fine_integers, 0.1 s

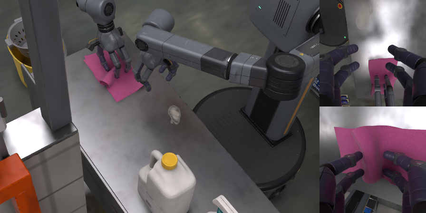R 585 -275 869, -3 33 -94, 6 -94 -34, 43, tips 22 -30 176, 22 32 177, -22 33 177, -22 -30 176. L 543 -92 980, 0 3 -100, 100 -2 -1, 63, tips 22 41 176, 22 -41 176, -22 -41 176, -22 41 176. Camera 1271 787 2453, -37 -43 -82, -82 58 7
58512,-27469,86943,-27987,-879,242,4318,2231,-3003,17637,2211,3235,17660,-2211,3309,17653,-2211,-3031,17612,54299,-9227,97985,-22263,-21862,-220,6321,2236,4139,17615,2211,-4102,17605,-2211,-4104,17626,-2211,4086,17616

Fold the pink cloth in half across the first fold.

58412,-27566,86036,-27904,-873,352,5311,2230,-3023,17642,2211,4156,17869,-2211,4009,17753,-2211,-3052,17617,56036,-12026,95367,-22261,-21861,-356,4114,2236,2939,17315,2211,-2302,17205,-2211,-2304,17226,-2211,2286,17216
